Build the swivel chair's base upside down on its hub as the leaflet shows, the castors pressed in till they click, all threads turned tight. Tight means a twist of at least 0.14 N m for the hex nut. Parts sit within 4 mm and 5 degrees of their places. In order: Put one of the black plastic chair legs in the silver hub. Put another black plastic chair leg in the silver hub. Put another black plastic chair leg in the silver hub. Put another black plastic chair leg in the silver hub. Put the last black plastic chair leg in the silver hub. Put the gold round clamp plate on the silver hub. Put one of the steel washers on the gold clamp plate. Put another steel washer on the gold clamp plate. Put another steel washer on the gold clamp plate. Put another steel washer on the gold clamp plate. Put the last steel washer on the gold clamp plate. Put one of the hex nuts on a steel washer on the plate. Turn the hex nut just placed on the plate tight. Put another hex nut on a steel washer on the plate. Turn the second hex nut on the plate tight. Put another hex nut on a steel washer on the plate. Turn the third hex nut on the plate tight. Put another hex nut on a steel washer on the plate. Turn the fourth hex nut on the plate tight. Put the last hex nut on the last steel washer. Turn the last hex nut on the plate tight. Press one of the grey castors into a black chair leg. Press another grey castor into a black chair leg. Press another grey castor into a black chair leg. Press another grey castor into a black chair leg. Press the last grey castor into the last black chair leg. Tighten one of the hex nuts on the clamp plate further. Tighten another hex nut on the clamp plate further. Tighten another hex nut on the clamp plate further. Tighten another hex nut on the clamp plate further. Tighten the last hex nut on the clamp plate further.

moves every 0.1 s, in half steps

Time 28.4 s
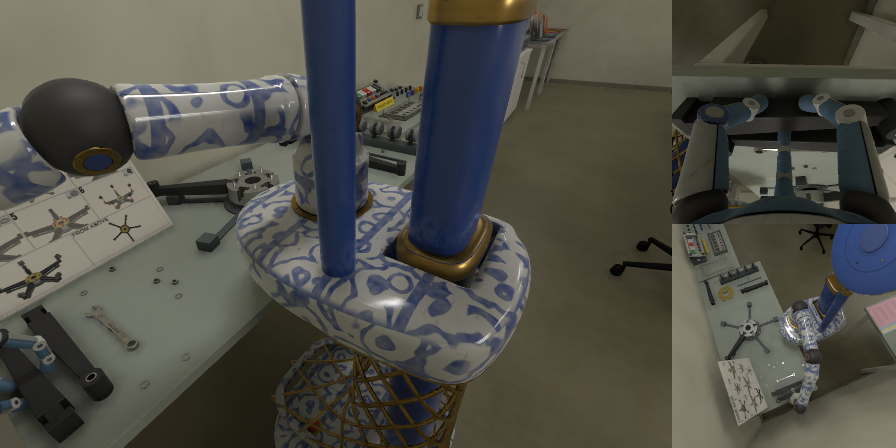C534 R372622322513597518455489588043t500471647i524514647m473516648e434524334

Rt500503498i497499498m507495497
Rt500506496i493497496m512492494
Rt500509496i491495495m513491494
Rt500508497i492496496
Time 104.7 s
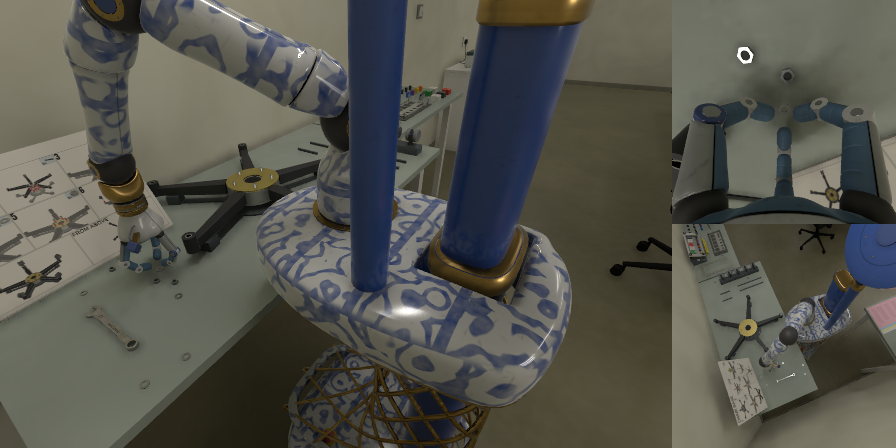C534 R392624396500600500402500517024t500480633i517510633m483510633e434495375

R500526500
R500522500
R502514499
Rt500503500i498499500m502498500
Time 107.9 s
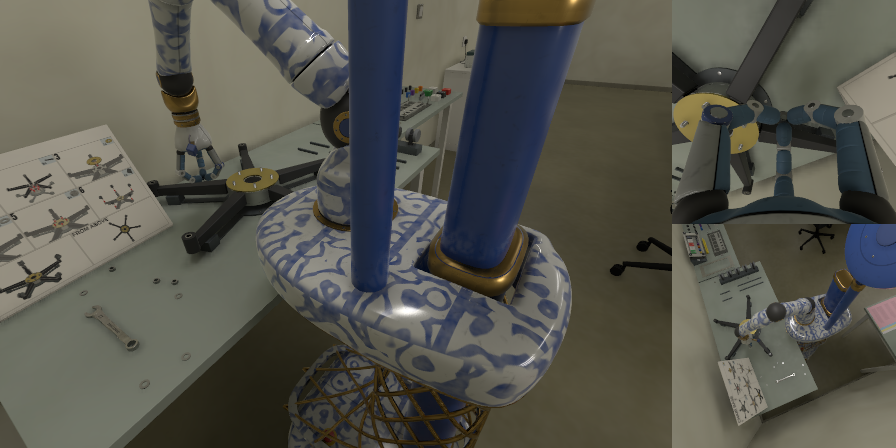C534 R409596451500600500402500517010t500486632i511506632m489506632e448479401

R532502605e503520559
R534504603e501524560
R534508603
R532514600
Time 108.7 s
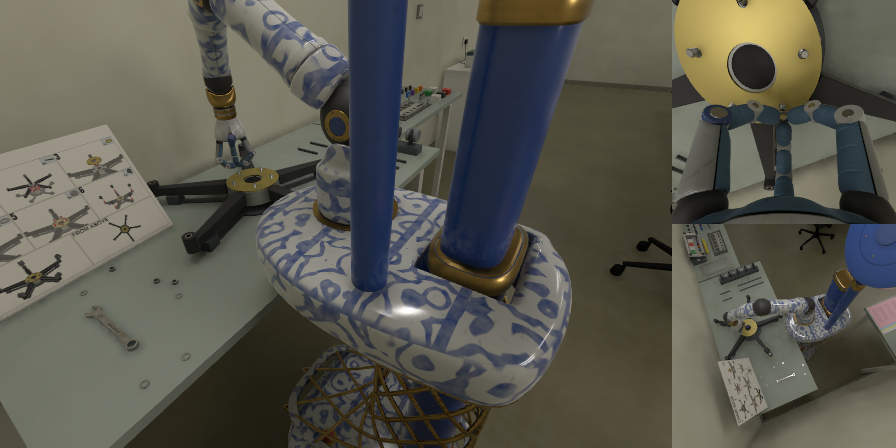C534 R420604484500600499402500517010t500486632i511506632m489506632e449492425

R501518502
hold
hold
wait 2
R500500500
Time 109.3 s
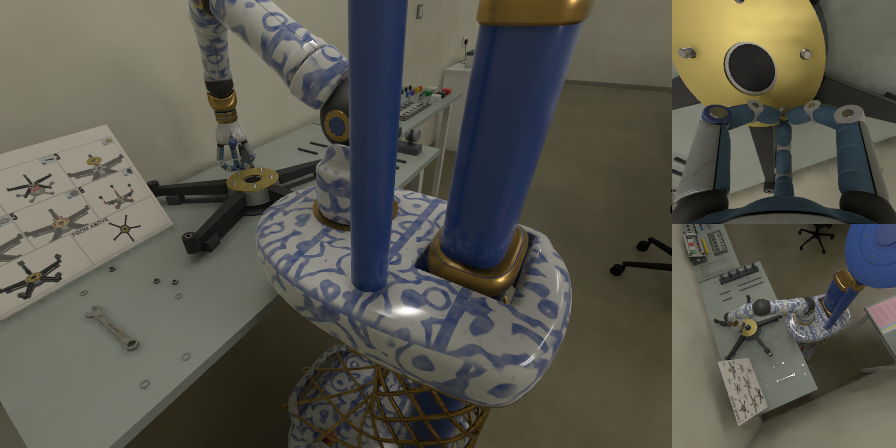C534 R420606484500600500402500517010t500486632i511506632m489506632e448493426

R498504501
R498508504
R498508504
R498508501
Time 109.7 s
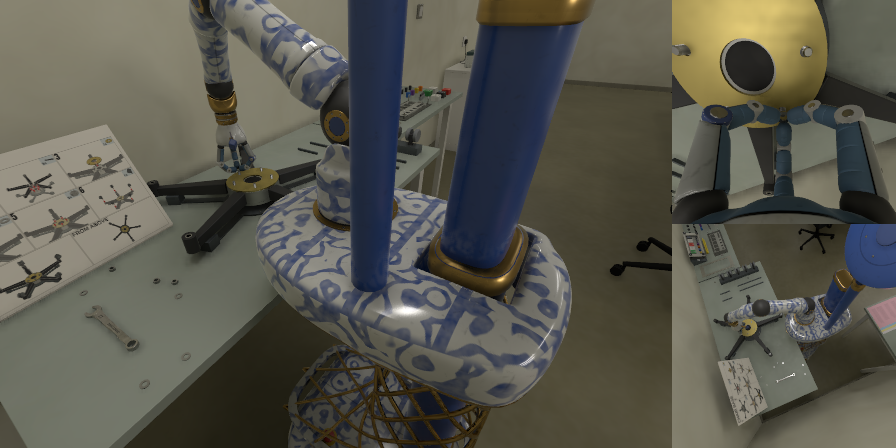C534 R420607485500600500402500517010t500486632i511506632m489506632e448494426

R500508500
R502508499
R502510499
R500512500i497497498m503497498
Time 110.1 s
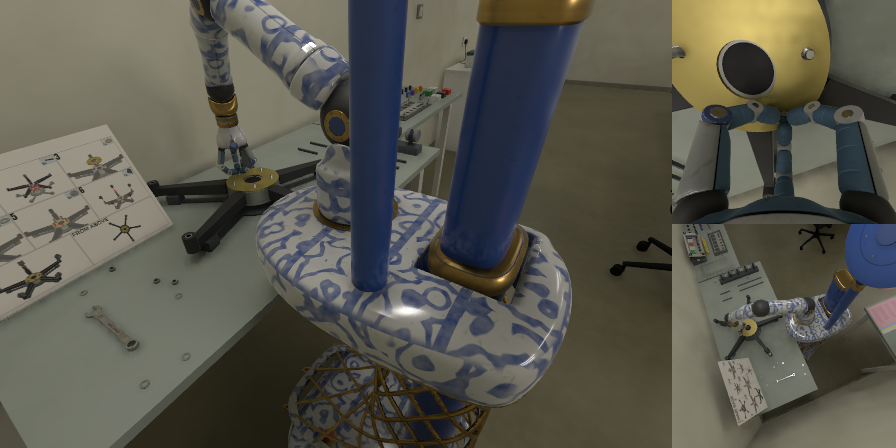C534 R420609485500600500402500517009t500486632i510507632m490506632e448495427

R500510500
R500508500
hold
R500502500
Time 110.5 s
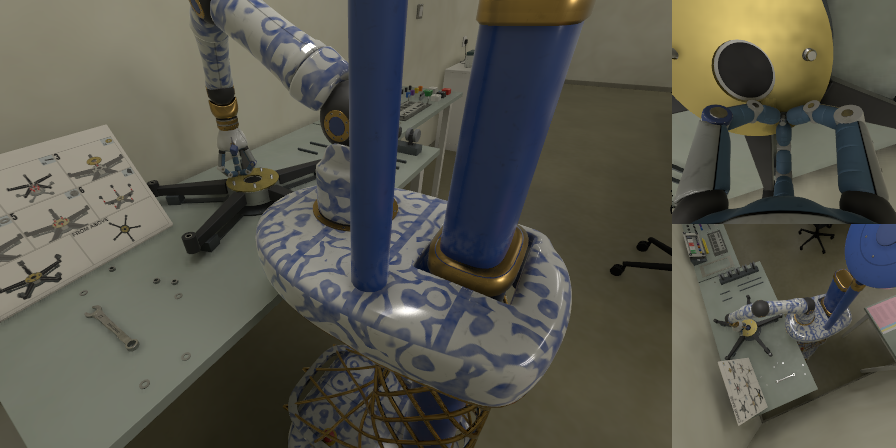C534 R420611485500600500402500517009t500486632i511506632m490506632e447496428

hold
hold
Rt500502499i499498499m502499499
Rt500500501i499500500m501500500
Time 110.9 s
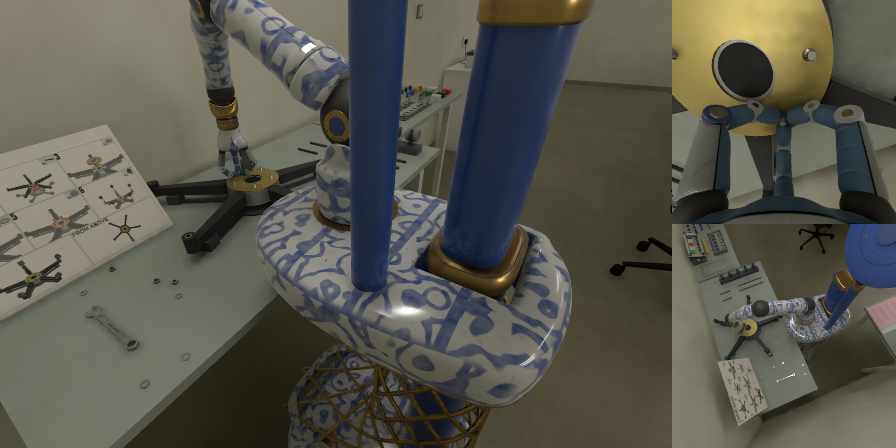C534 R420611485500600500402500517009t500486632i511506632m489506632e447496428

R500498500t500499500i501501500m499501500
Rt500498500i502501500m498501500
Rt500497500i503501500m497501500
R500500500t500494500i506503500m494503500
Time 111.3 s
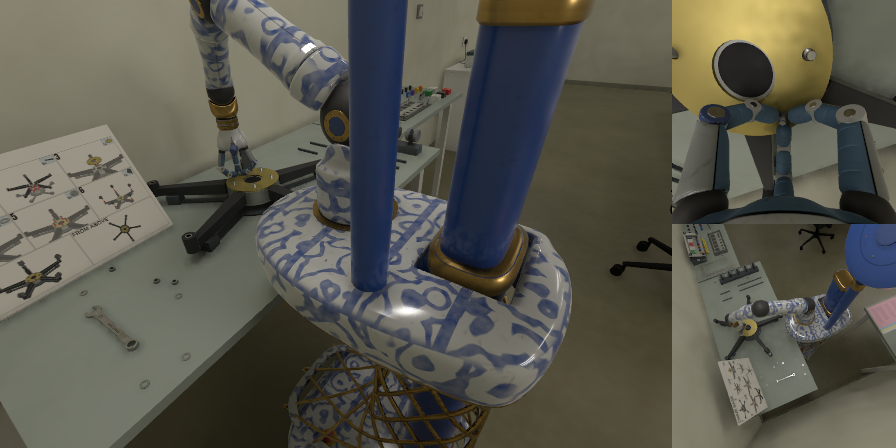C534 R420611485500600500402500517014t500484633i513507632m487507633e447496427

Rm495503500
Rt500497500
hold
hold
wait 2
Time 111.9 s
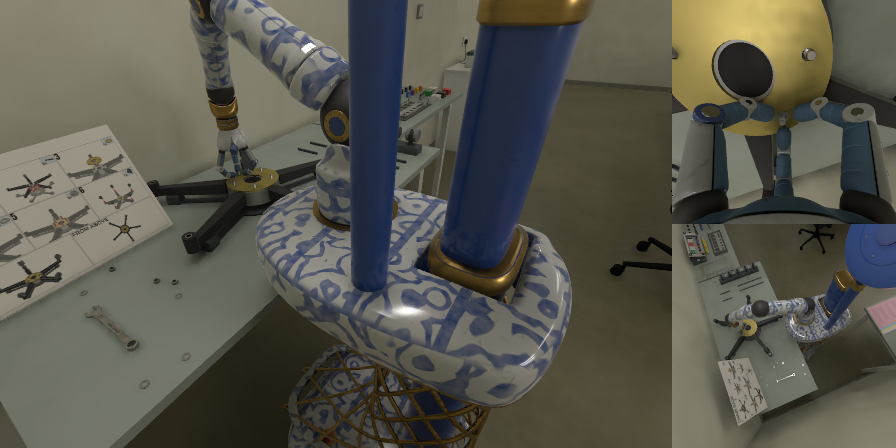C534 R420611485500600500402500517023t500480633i517510632m483510633e447496428

R500482500
R498464497
R486454473
R470458448
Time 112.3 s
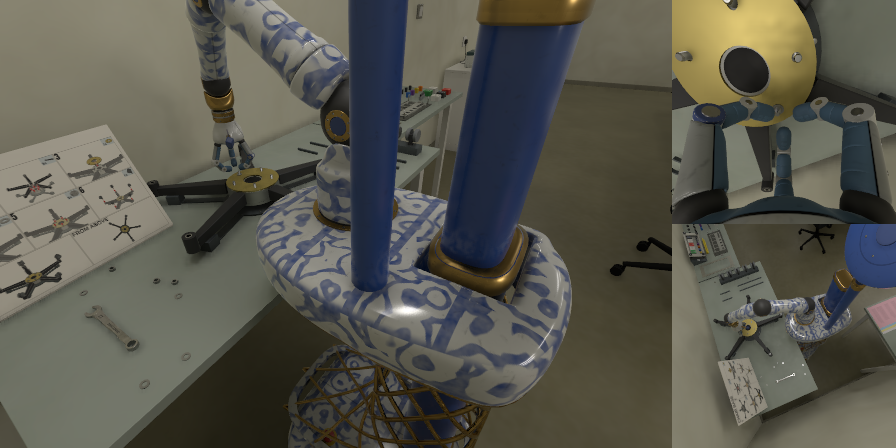C534 R418604481500600500402500517024t500480633i517510632m483510633e448492425

R457470425e486474442
R450484415
R446496410
R447502408
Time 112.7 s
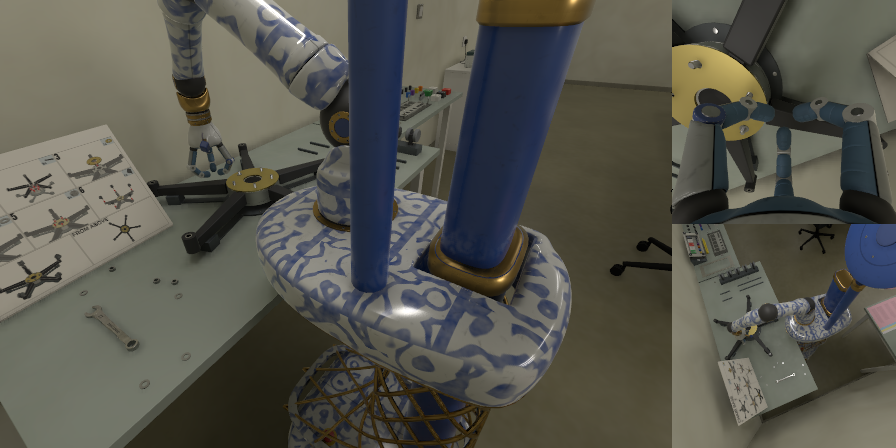C534 R409601466500600500402500517024t500480633i517510632m483510633e445487412

R447504408
R447506408
R445508409
R445508409e480508443
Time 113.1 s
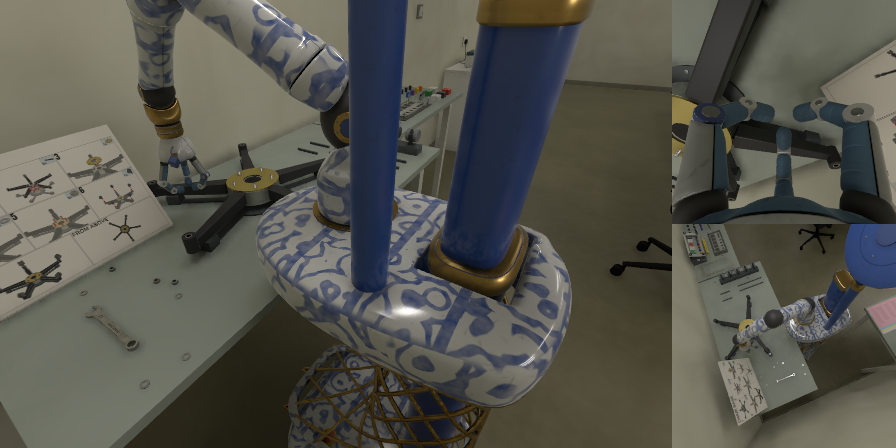C534 R397602446500600500402500517024t500480633i517510632m483510633e441487401

R445506409e480510443
R445506409e482510447
R447508408e484514450
R447508408e484516450
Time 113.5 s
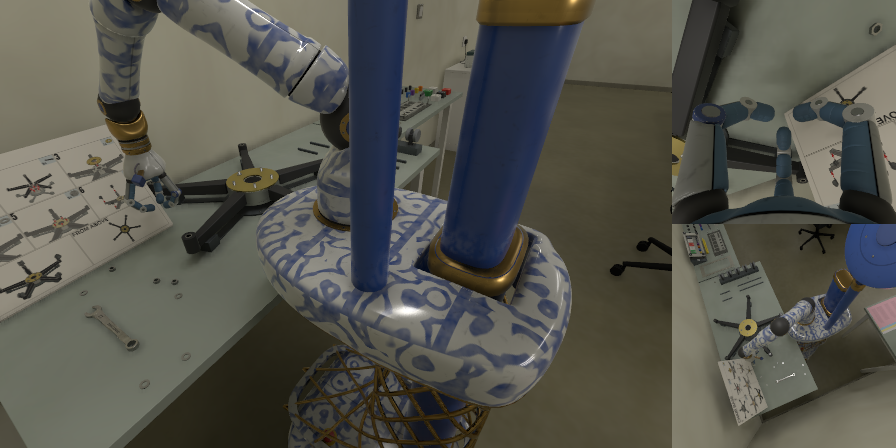C534 R385604424501600500402500517024t500480633i517510632m483510633e437489389

R445506409e484520450
R445508409
R448508409
R448508409
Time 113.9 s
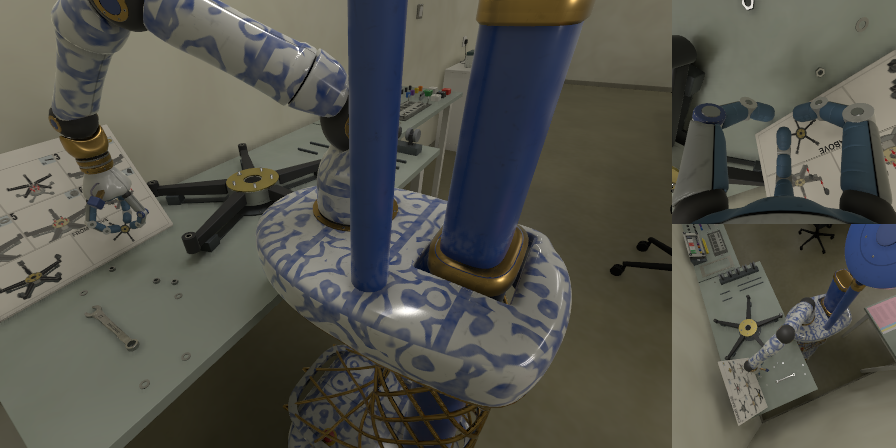C534 R373605405501600500402501518024t500480633i517510632m483510633e434494379

R445510409
R445514409
R448520409
R450528415
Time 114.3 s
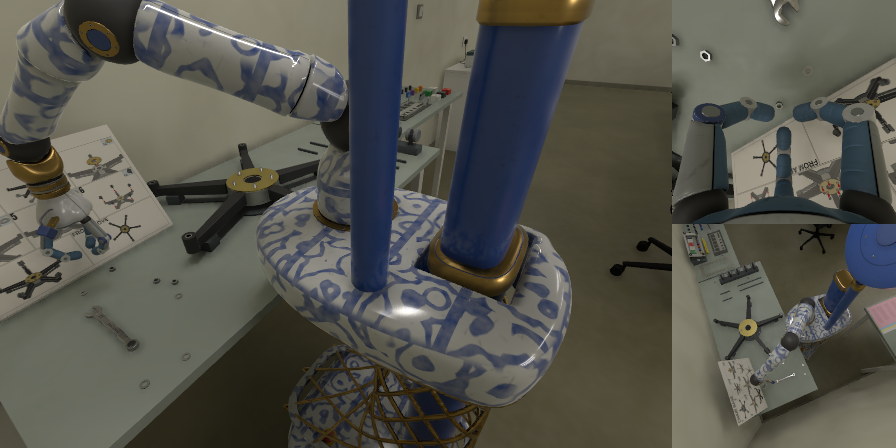C534 R362609386501600500402501518024t500480633i517510632m483510633e430503370

R461542434
R476550459
R489546481e490538490
R495534493e493526493
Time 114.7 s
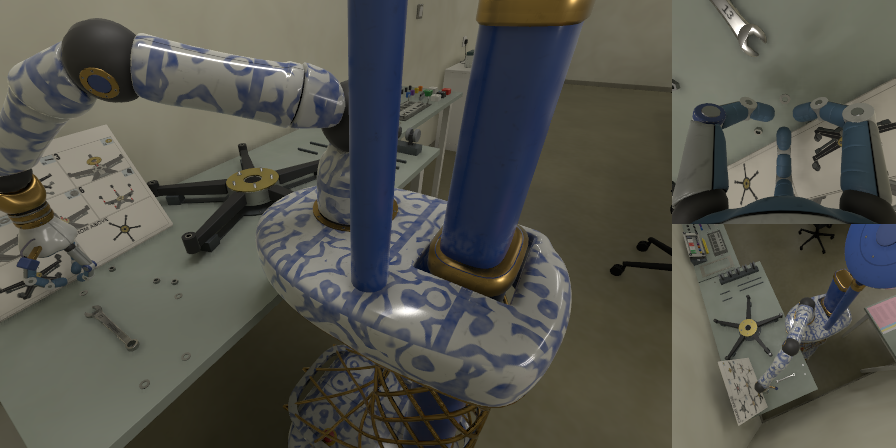C534 R358619378501600500402501518024t500480633i517510632m483510633e427514367

R497518500
R500506503
hold
hold
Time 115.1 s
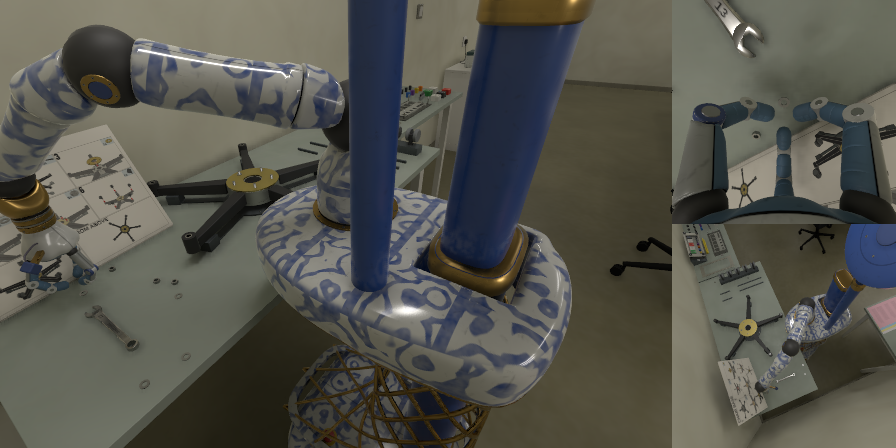C534 R357620378500600500402500518024t500480633i517510632m483510633e426515366

hold
hold
R502508499
R502522499
R502532499
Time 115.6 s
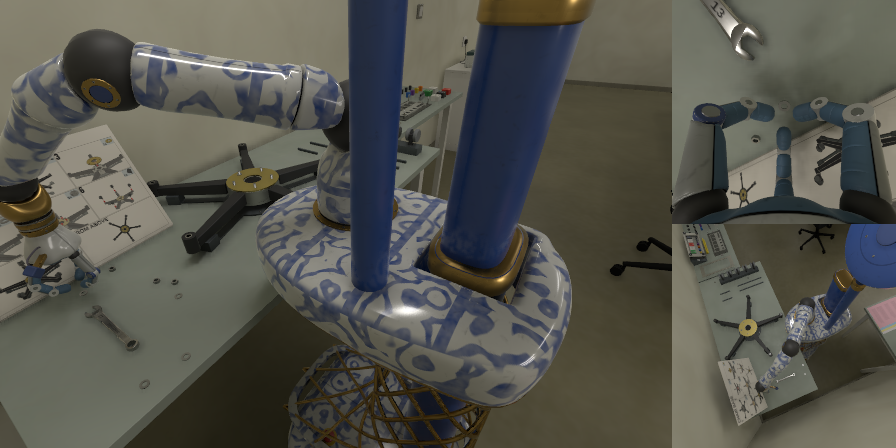C534 R358623378500600500402500518024t500480633i517510632m483510633e426516366

R500532500
R500528500
R500524500
R500518500
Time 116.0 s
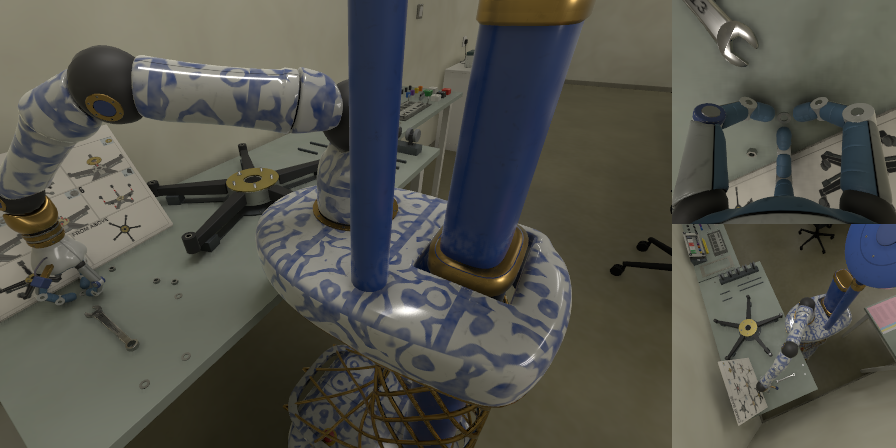C534 R358629378500600500402500518023t500480632i517509632m483510632e425521367

R500510500
R500506500t500505501i496498501m504498501
R500504500
R501502502
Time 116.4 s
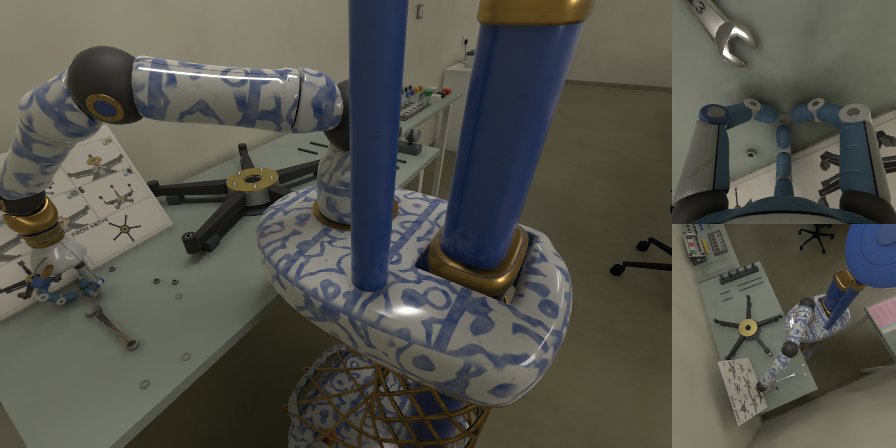C534 R357629378500600500402500518015t500485632i514508632m486508632e425521367

Rt500504500i496498500m504498500
Rt500504500i496498500m504497500
R500502500t500504500i496498500m504497500
Rt500499500i499500500m501500500
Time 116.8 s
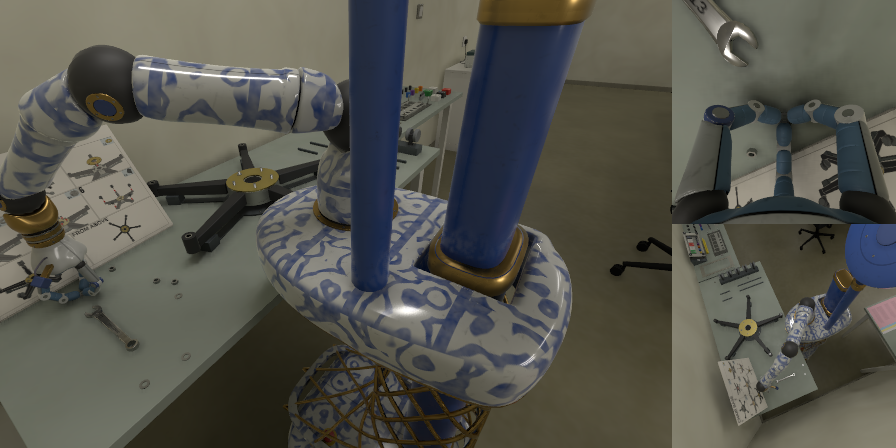C534 R358628378500600500402500518010t500488633i512506633m489506633e425521367

R500502500t500501498i497498497m503498497
Rt500502497i495498496m505497496
Rt500503498i496498497m504498497
hold
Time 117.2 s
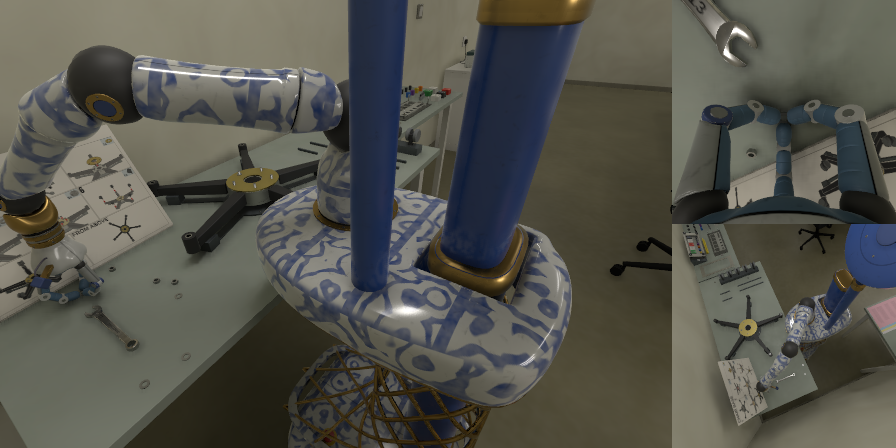C534 R357629378500600500402500518010t500487632i512506632m489506632e425521367

hold
R501480502
R506460505
R520448528
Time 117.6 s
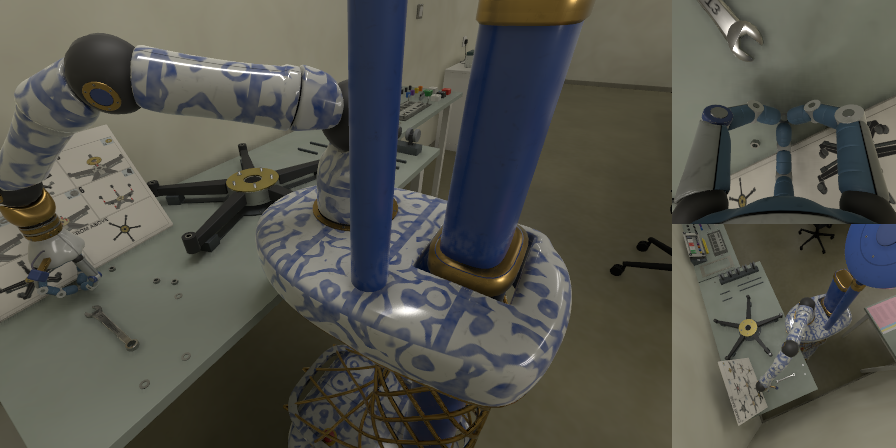C534 R358625378500600500402500518010t500487632i512506632m489506632e426517367

R538448554
R553454575
R561462587
R566470593
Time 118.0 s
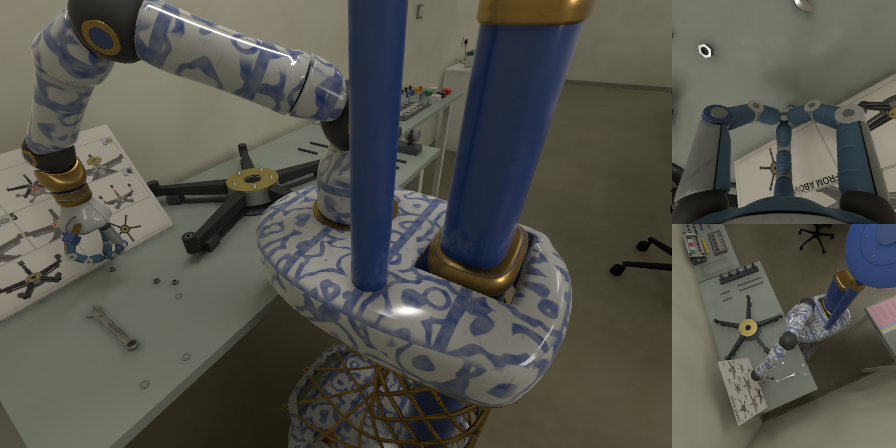C534 R369614395500600500402500517010t500487632i512506632m489506632e430503373

R567476595
R567480595e520458542
R566482593
R566482593
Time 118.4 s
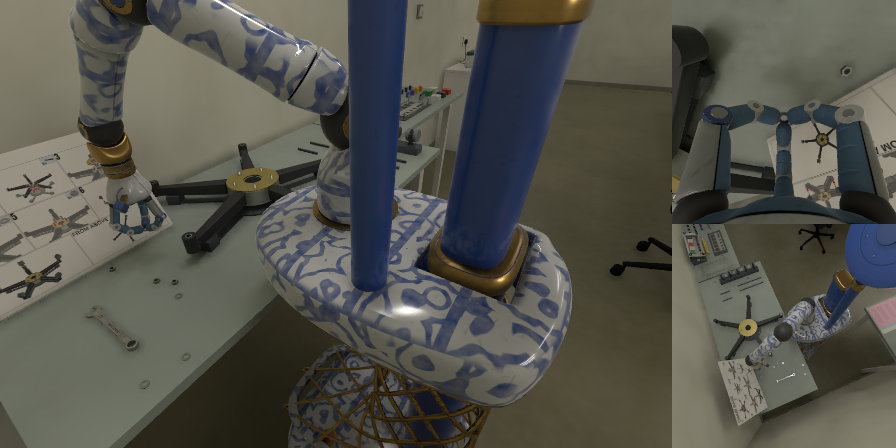C534 R383610415499600500402500517010t500487632i512506632m489506632e435493383

R567482595
R565482596
R564482594
R566482593
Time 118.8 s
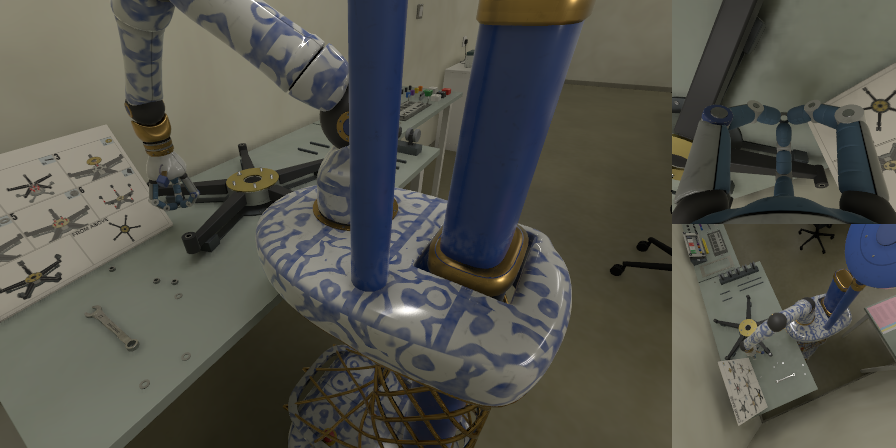C534 R397606434500600500402500517010t500487632i512506632m489506632e440486395

R566482593e525484549
R566482593e523488547
R566482593e525490549
R566482593
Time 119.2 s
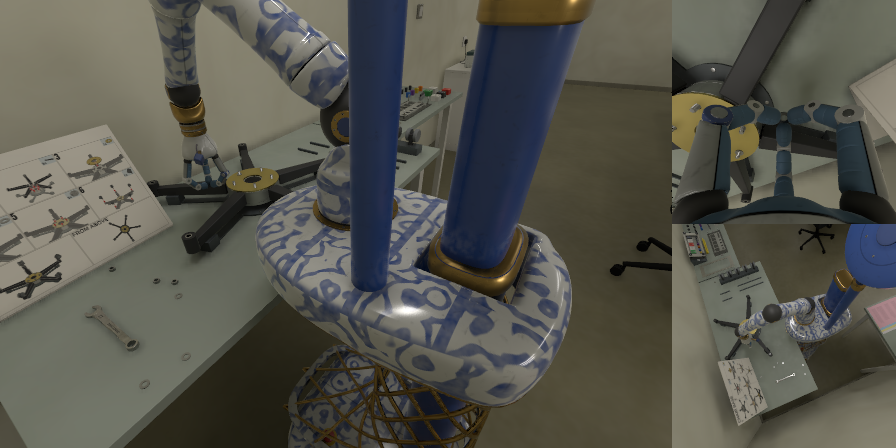C534 R411603454500600500402500517010t500487632i512506632m489506632e446483406

R566482593
R564482594
R564486594
R566492593
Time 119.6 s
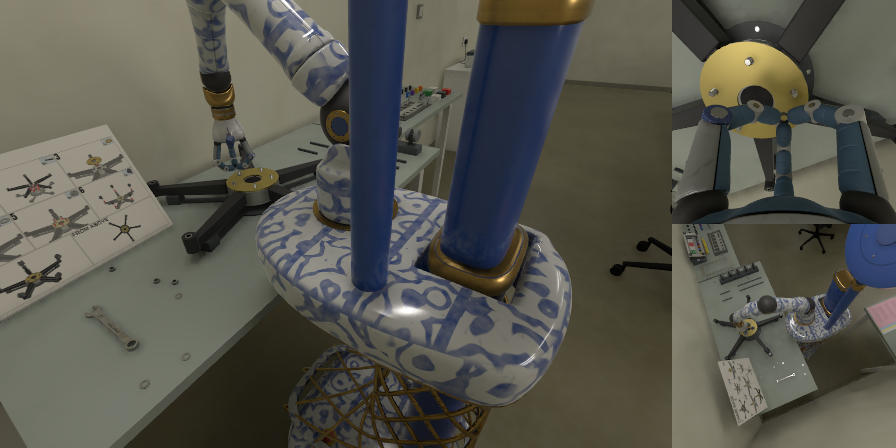C534 R425599474500600500402500517010t500487632i512506632m489506632e452483418

R565496591
R558508582e516524550
R545522564
R525530536
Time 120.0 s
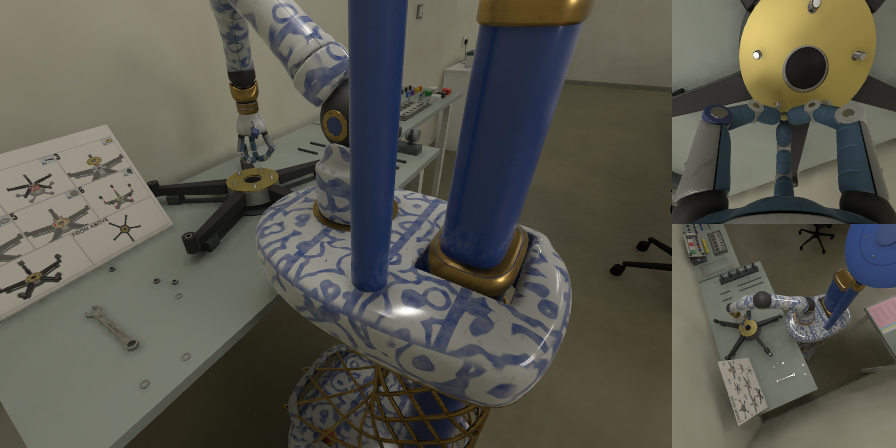C534 R435601489500600499402500517010t500487632i512506632m489506632e456487429

R510530515
R501520502
hold
hold
hold
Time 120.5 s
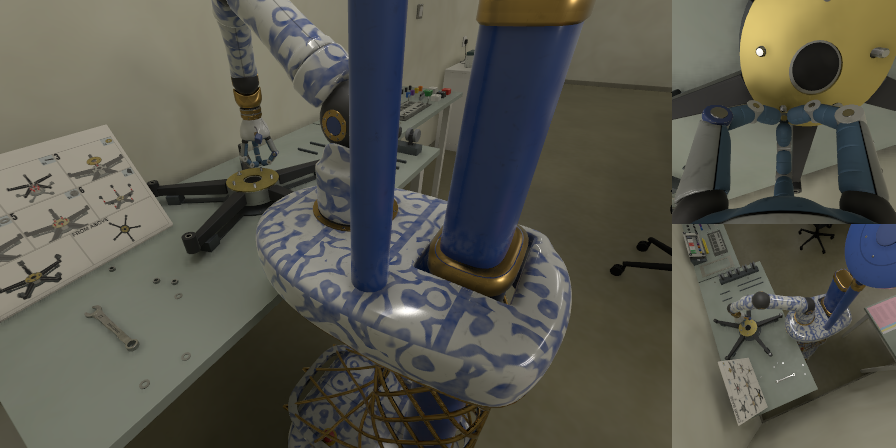C534 R436606490500600500402500517010t500487632i512506632m489506632e455490431

R500502500
R500506500
R503508500
R503508500
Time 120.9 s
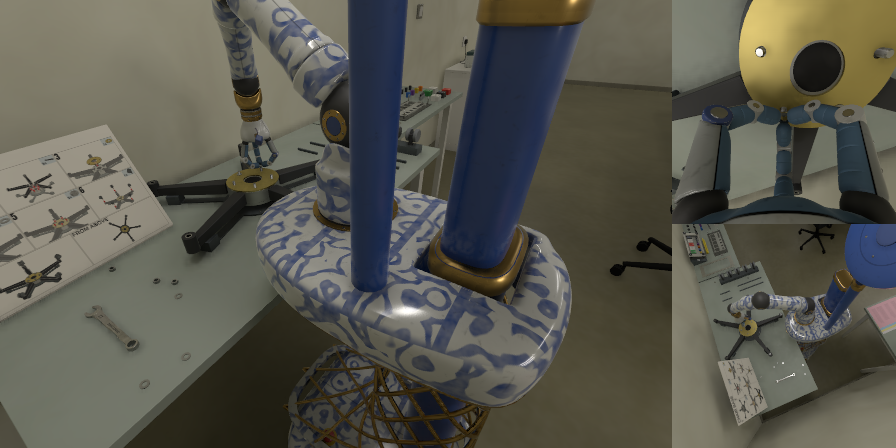C534 R436607491500600500402500517010t500487632i512506632m489506632e455490431

R502508499
R499508498
R500510500
R500510500
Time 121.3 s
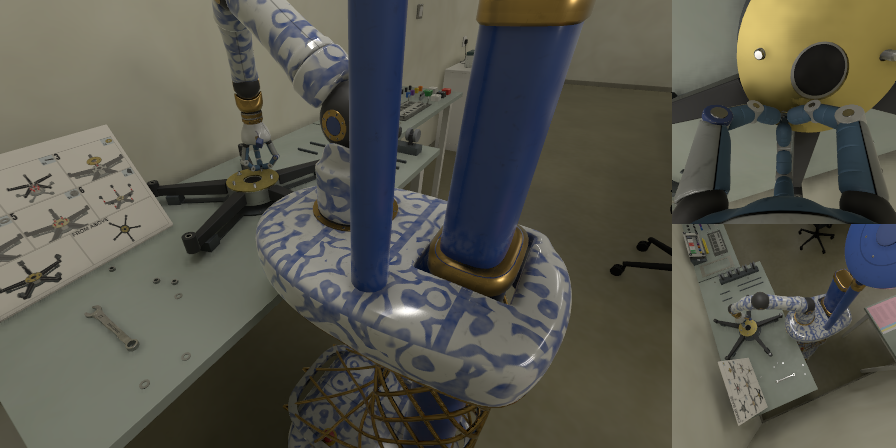C534 R436609490500600500402500517010t500487632i511506632m489506632e455491432

R500510500
R500510500
R498508501
hold
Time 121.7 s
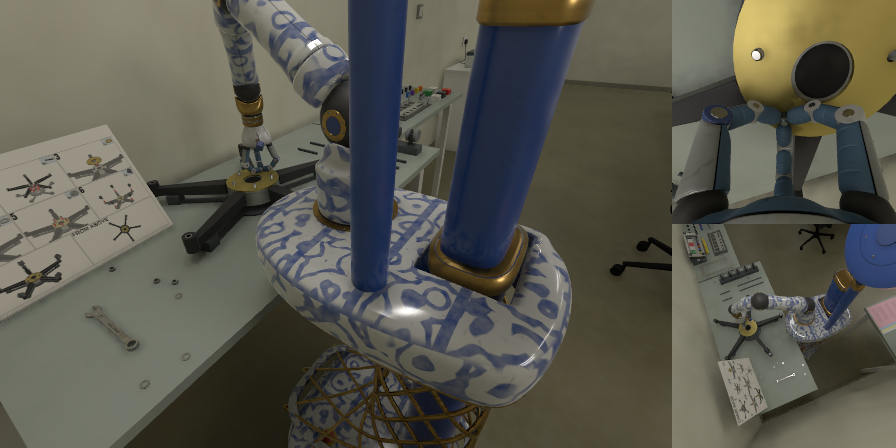C534 R436611491500600500402500517010t500487632i512506632m489506632e455492433

hold
hold
Rt500501500i498498499m502499499
Rt500499500i499500500m501500500
R502498499i501501500m499501500
